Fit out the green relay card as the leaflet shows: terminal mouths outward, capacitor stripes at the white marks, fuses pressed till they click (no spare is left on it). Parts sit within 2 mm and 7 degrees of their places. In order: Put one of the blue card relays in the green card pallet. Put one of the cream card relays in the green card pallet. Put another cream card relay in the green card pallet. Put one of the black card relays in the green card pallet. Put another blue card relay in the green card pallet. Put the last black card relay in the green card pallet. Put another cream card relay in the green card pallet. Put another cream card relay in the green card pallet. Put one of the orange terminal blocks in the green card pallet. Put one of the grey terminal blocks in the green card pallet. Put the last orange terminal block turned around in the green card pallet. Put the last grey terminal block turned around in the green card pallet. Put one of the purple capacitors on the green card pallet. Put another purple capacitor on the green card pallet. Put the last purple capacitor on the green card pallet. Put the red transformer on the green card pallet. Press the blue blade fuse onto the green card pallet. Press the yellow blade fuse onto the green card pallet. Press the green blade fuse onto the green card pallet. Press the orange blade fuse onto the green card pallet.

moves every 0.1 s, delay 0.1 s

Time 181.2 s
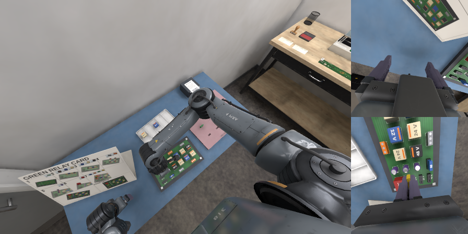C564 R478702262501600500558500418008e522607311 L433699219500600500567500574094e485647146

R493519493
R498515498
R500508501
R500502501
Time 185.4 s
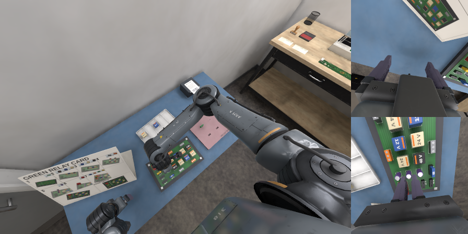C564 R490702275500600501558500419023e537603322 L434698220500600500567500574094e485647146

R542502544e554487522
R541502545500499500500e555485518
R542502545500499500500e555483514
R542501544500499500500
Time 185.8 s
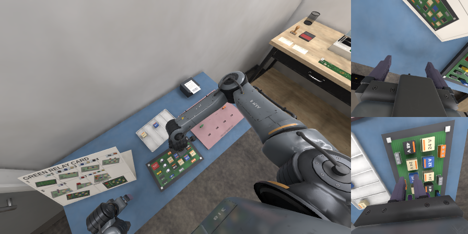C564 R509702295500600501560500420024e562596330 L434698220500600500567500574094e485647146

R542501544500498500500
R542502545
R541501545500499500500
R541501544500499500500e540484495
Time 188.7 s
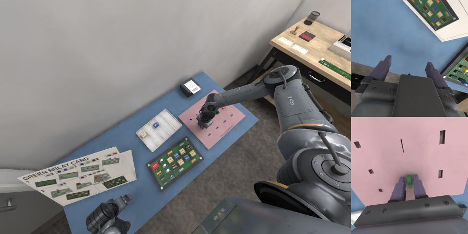C564 R547716336500600500564500423023e595590328 L434698219500600500567500574094e485647146

hold
hold
hold
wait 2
R500494500
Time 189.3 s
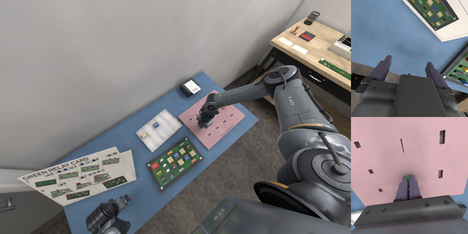C564 R547716336500600500564500423008e595590328 L434698219500600500567500574094e485647146

R500485499
R499472498e511482500
R494463493
R481469477
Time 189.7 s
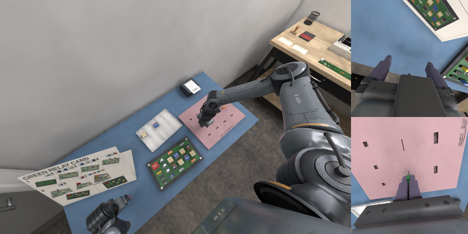C564 R545705335500600501564501423008e599584327 L434698220500600500567500574094e485647146

R468483459499501500500
R459493450
R458498448500501499500e458514510
R458500448500502499500e450515509
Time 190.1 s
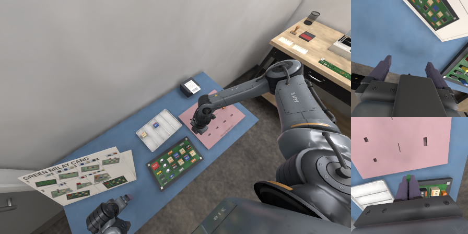C564 R529700314500600500563500422008e588587331 L434698220500600500567500574094e485647146

R458500448e448517505
R458500448500501500500e445520500
R459501448500502500500e442520495
R459500449e440519490
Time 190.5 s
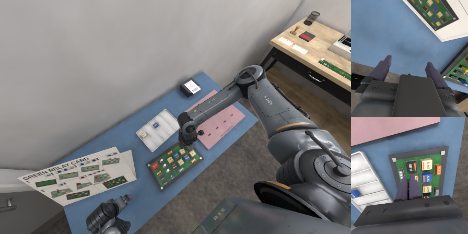C564 R511700291500600500561500420008e563595330 L434698219500600500567500574094e485647146

R459500449499501500500e438517484
R458500448500501500500
R458500449500502500500
R461501451e444511469
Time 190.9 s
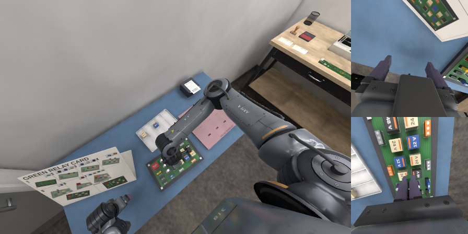C564 R492700268500600500559500419008e536603321 L433698219500600500567500574094e485647146

R465503457500501500500e447501469
R475510469e463503474
R485518481e482510480
R493520490e494512488
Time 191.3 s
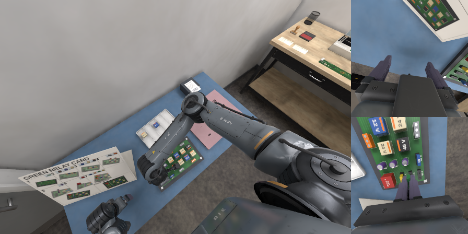C564 R481705253501600500558500419008e519606309 L434698219500600500567500574094e485647146

R498516497e499508494
R500509500
hold
hold
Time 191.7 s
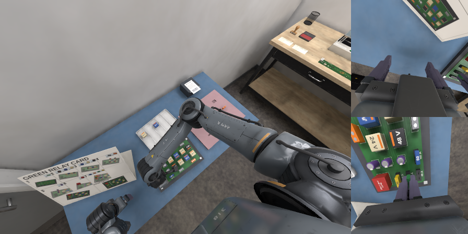C564 R480709253500600500558500419008e518608307 L434698219500600500567500574094e485647146

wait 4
R499500500500501500500
R499501501
R499503500
R500504500
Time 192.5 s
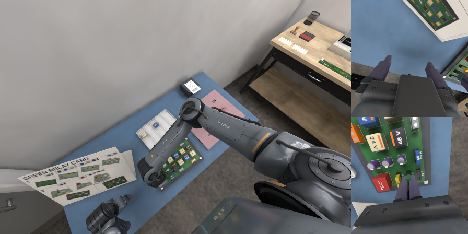C564 R480710253500600500557500418008e519609307 L434698219500600500567500574094e485647146

R500505500
R500506500
hold
hold
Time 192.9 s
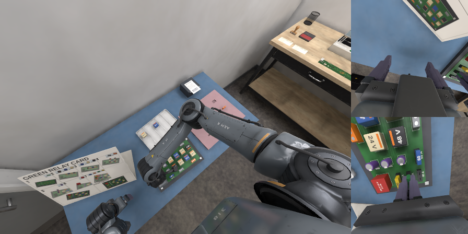C564 R480711253500600500558500418008e519609306 L434698220500600500567500574094e485647146

R500506500
R500508500
R500509500
R500509500
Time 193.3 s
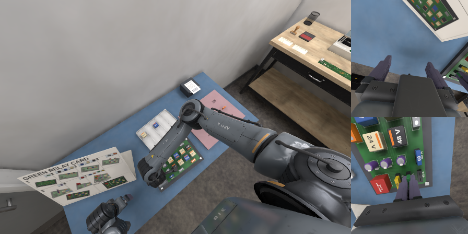C564 R480712253500600500558500418008e519610306 L434699220500600500567500574094e485647146

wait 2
R500504500
R500501500500500501510
R500501500500500501508
hold
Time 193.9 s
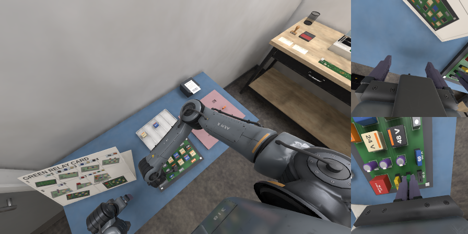C564 R480712253500600500558500418008e519610306 L434698219500600500567500574094e485647146

hold
hold
hold
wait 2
R500494500
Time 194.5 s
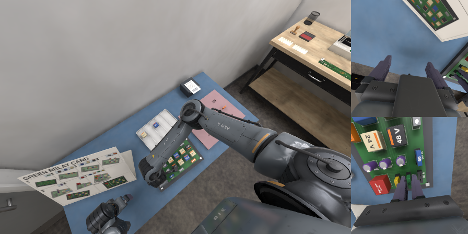C564 R480713253500600500558500418016e519610306 L434698219500600500567500574094e485647146

R501486501
R505477506
R513472513
R526481527
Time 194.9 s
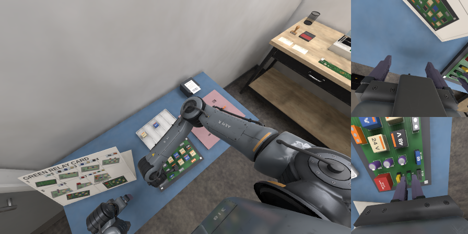C564 R481705255499600500558500418016e522606311 L433698219500600500567500574094e485647146

R537493540500499499508e539484533
R543500546e548483533
R544501546500499500500
R544501545
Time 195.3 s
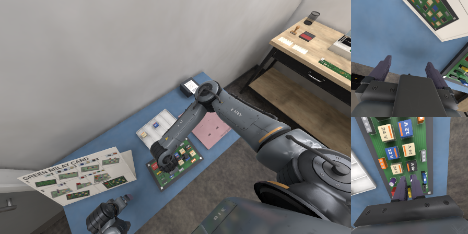C564 R498701272500600500558500419016e543599326 L434698220500600500567500574094e485647146

R544501545
R543501546500499500500e559480514
R543501546
R543501546500499500500
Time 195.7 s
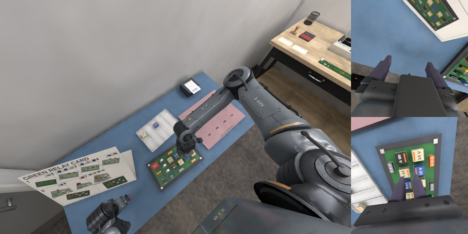C564 R517702293500600500559500420024e570591332 L434698219500600500567500574094e485647146

R544502546
R543502545500499500500e551483494
R543501546e549487489
R543500546500499500500e548491485
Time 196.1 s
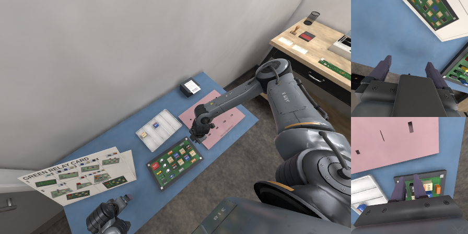C564 R536703313500600500561500420024e594584329 L434698219500600500567500574094e485647146

R544501545e540491485
R543502545e530492487
R542501546501499500500e524491489
R543500546
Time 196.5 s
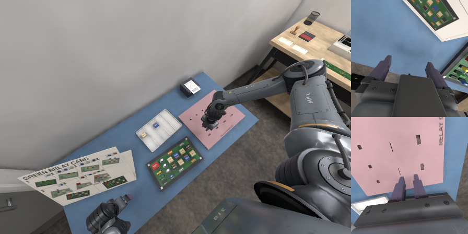C564 R556703334500600500561500421024e609580324 L434698219500600500567500574094e485647146

R543501546500499500500
R544501546
R543501545
R542501545501499500500
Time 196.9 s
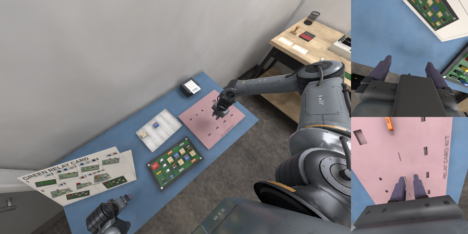C564 R575703355500600500562500422024e613579321 L434698219500600500567500574094e485647146

R540502543e492501505
R533507535e486504508
R523512527e485512507
R513515514500499499500e488516504
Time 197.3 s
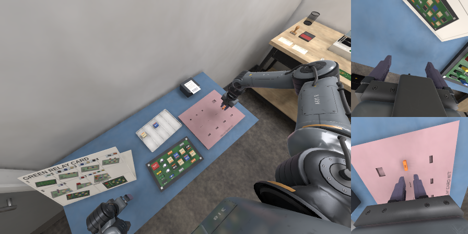C564 R591706372499600500563500422024e608582323 L434699220500600500567500574094e485647146

R505514504e493513501
R501508500
R500502500
hold
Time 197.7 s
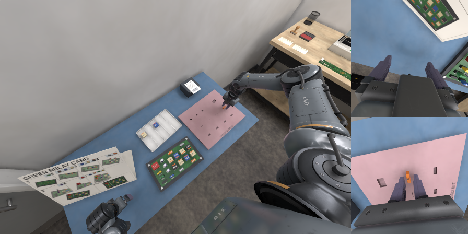C564 R594710374500600500564500423024e606585324 L434698219500600500567500574094e485647146

hold
hold
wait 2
R500503500
R499507500
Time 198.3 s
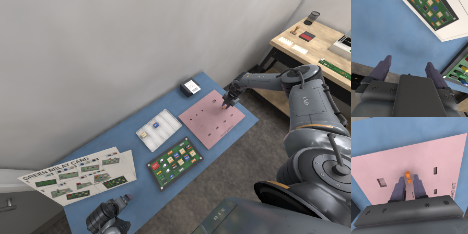C564 R593710374500600500564500423024e606586324 L434698219500600500567500574094e485647146

R499511501
R499512501
R499511500
R500508500
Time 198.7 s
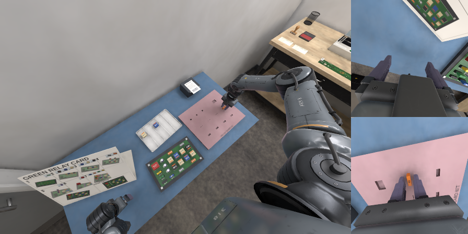C564 R593715374500600500564500423024e603589325 L434698219500600500567500574094e485647146

R499504501
hold
hold
R501500500500500500476
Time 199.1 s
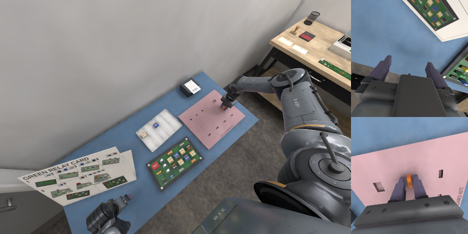C564 R593716375500600500564500423024e602590325 L434698219500600500567500574094e485647146

hold
hold
hold
hold
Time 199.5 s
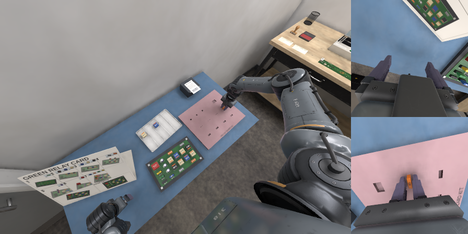C564 R593717375500600500564500423008e602590325 L434698219500600500567500574094e485647146

hold
hold
hold
R500493500
R500484499
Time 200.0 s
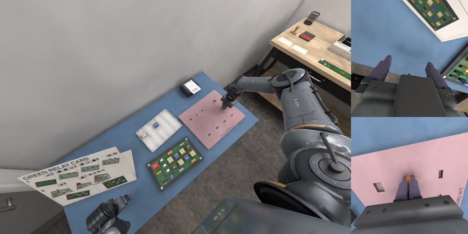C564 R593715374500600500564500423008e603589325 L433698219500600500567500574094e485647146

R498471498
R493463493
R479470477
R465483460499501500500
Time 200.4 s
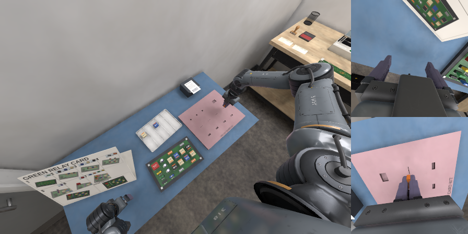C564 R589702370500600501564501423008e612580321 L434698220500600500567500574094e485647146

R458494450
R456499449e505496497
R456500450500501501500e497500502
R455500450e492502505
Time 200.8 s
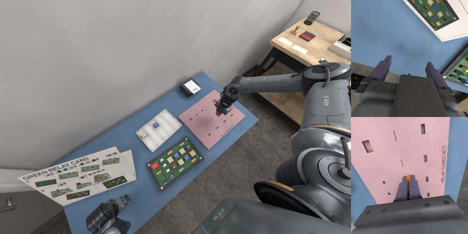C564 R570700348500600501563501422008e615578320 L434698220500600500567500574094e485647146

R456500449499501500500e487505508
R456500450499501500500e480509511
R456500450500501500500e475510513
R457500450500501500500e468513514
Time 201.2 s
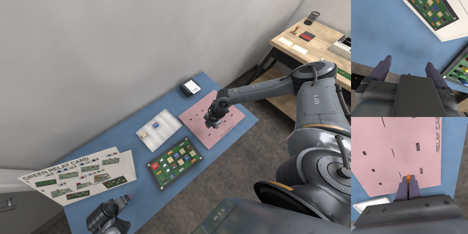C564 R550700325500600500561500421008e607582324 L434698219500600500567500574094e485647146

R456500449e461515515
R457500450e455517514
R456500450499501500500e448520511
R457500450e443522507
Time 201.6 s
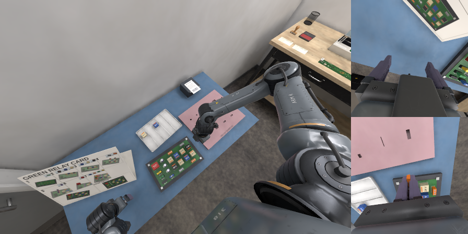C564 R531700302500600500560500420008e587589330 L434698219500600500567500574094e485647146

R456500450500501500500e437522503
R456500449e433522497
R457500449500501500500e433522490
R457500450e433522482
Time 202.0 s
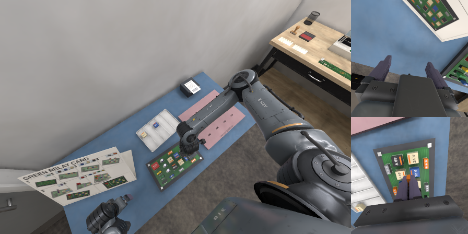C564 R511700279500600500559500419008e558600329 L434698220500600500567500574094e485647146

R456500450500501500500e434520476
R456500450e432511471
R459500453500501500500e436503469
R463502458e448504467
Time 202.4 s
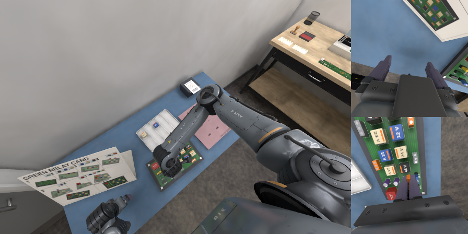C564 R492700257500600500558500419008e528605316 L433698219500600500567500574094e485647146

R473511469e467510471
R483519480
R493520490
R498515497
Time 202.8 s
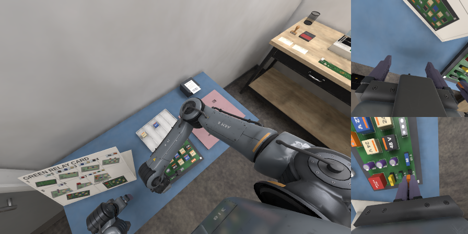C564 R484707247500600500558500419008e519610306 L434698219500600500567500574094e485647146

R500508500
hold
R500500501500501500500
hold
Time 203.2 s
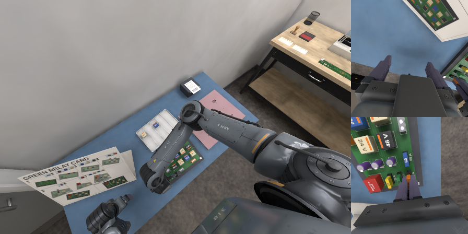C564 R484709247500600500558500418008e519611306 L434698219500600500567500574094e485647146

hold
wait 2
R500502499
R500503498
R501503498
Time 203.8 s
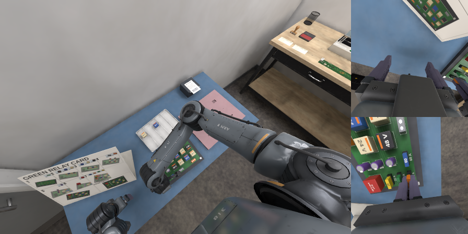C564 R484710247500600500557500418008e519611305 L434698219500600500567500574094e485647146

R501503499
R500505500
R500506500
R500505500
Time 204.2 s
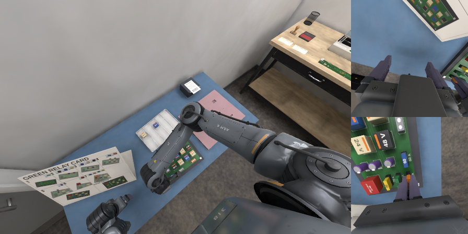C564 R484711247500600500557500418008e519612305 L434698220500600500567500574094e485647146

hold
hold
R500506500
R500508500
R500509500
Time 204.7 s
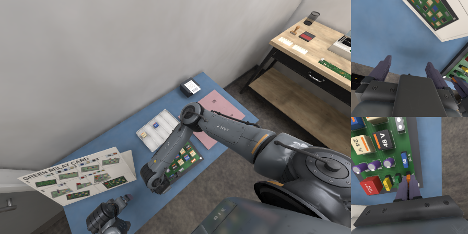C564 R484712247500600500557500418008e519613304 L434698220500600500567500574094e485647146

R500509500
hold
hold
R500504500
R500502500500500501510
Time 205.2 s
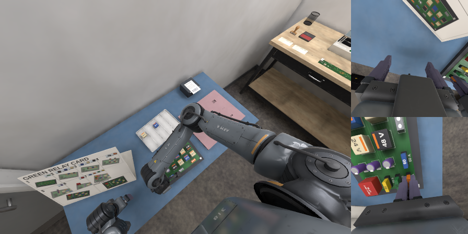C564 R484713247500600500557500418008e519613304 L434699220500600500567500574094e485647146

R500501500500500500508
R500501500500500500500
hold
hold
